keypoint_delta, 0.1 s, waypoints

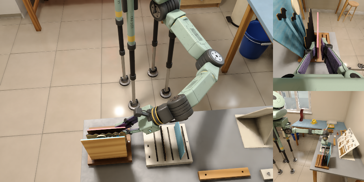R -66 807 401, -81 59 -3, -7 -5 100, 15. Base. Camera 924, -1 81 58, 100 1 0

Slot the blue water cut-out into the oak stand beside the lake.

R521492500498497500498497500 B500500500
